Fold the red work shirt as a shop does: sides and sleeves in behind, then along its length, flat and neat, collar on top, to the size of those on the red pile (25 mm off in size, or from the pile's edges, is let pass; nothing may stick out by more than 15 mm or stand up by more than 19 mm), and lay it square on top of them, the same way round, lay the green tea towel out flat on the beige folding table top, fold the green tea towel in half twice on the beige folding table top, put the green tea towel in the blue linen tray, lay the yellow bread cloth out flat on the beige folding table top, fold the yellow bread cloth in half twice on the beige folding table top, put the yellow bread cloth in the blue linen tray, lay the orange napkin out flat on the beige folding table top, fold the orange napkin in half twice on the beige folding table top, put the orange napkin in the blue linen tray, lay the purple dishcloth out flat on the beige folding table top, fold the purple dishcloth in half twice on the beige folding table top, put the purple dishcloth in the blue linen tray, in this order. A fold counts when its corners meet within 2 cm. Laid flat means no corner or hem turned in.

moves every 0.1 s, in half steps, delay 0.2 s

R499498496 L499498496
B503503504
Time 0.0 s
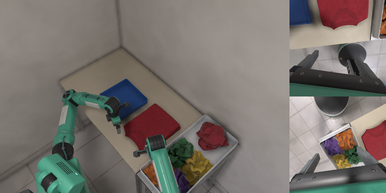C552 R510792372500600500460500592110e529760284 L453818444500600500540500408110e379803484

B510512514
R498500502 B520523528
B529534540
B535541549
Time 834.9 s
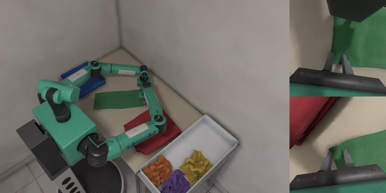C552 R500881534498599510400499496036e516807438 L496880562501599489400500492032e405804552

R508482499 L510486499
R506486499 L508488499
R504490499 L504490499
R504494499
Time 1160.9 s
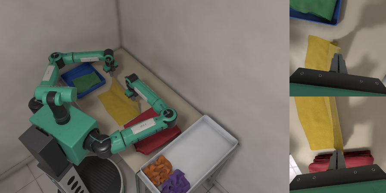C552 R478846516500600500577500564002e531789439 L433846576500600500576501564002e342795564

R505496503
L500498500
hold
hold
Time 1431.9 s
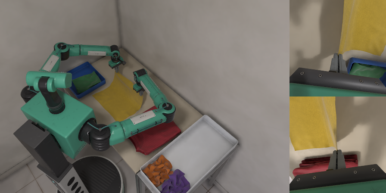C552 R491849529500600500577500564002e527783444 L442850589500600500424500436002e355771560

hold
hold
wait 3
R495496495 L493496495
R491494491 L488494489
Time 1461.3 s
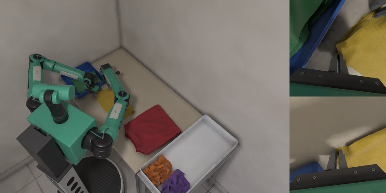C552 R424883573502600496542495410007e463816491 L395883550504600498591495458005e308793559

R498472498502496502495 L497474496500508502500
R497468496502494500500 L498470498500510500500
R498468498500494500500 L498470498500510500500
R500472498500496500500 L500472498500508500500
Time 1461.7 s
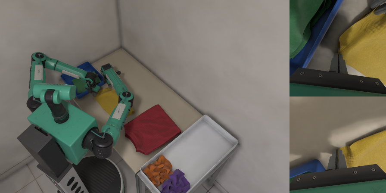C552 R424880573500600499544499410002e466815490 L395880550500600499589500454002e309791559

R500474498500496500500 L500476498500506500500
R502478498 L500480500500506500500
R502484498500498500500 L500486500
L500492498500502502500
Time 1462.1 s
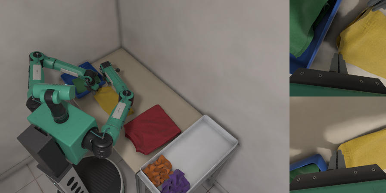C552 R424874573500600499547499412002e466812491 L395874550500600499586500449002e307789558

R500496498 L500496498
L502498498500502500500
hold
hold
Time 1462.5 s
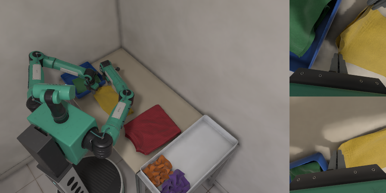C552 R424872573500600499548499412002e466811491 L395872550499600499585500447002e307788558

hold
R499494496500498500500 L500494498
R500490498 L498490498502504500500
R498480500500496500500 L496482501502508500500
R496474503500494500500 L494474503500510500500
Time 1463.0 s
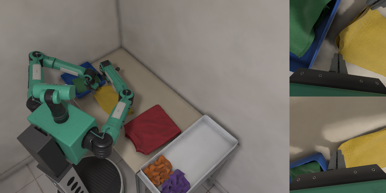C552 R423872573500600499548499412002e466811491 L395872550500600499585500447002e307788558

R495466505500494500500 L493466505500512500500
R493464507500494500500 L491464505500512500500
R493462507500494500500 L493462505500512502500
R495462507500492500500 L495464505500510502500
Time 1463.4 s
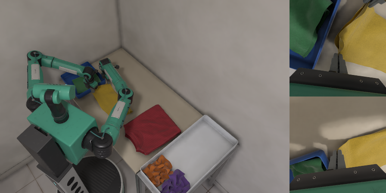C552 R423867575500600499551499414002e465808492 L394867551500600500581500441002e304786557

R495464507502494500500 L495468505500508500500
R495470505502494500500 L494472503500508500500
R496478503500496500500 L494478501
R498484500 L498486500500504500500
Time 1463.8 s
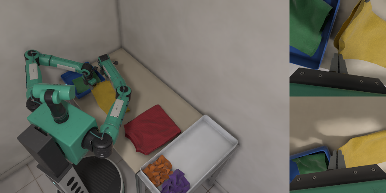C552 R421859577501600499555499417001e462803493 L392860553500600500576500435002e302783556

R500492498
hold
hold
hold
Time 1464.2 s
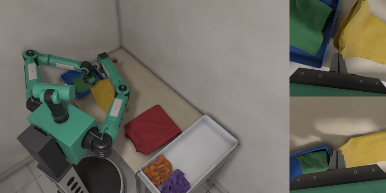C552 R421856578501600499557499418001e460801494 L391857554500600499574500433002e301783556

R503496494 L501496496e508492501
R507494491500498500500 L503494494
R510490486 L507490489500502500500
R513486480500498500500 L510488485500504500500
R515480476 L513484480500506500500
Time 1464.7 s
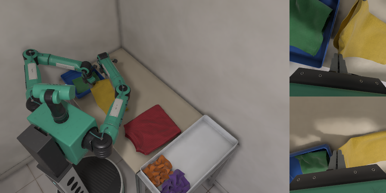C552 R421856577501600499557499418001e461801493 L392857553500600500574500433002e301781556

R519478473500498500500 L515482476500506500500
R521478473500496500500 L515482476500506500500
R522478471 L515482476500508500500
R522478471 L515482476500508500500
